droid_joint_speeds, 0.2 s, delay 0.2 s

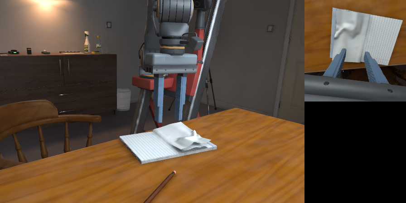R joints -54 35 81 0 63 -23, 496 541 63, 1 1 -100, 97 -23 1, 50. Torso joints 448. Camera 950 1007 264, -63 -74 -24, -77 64 3

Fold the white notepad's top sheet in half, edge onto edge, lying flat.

[-0.01, 0.05, 0.06, 0.00, -0.10, 0.01, 0.61, 0.000]
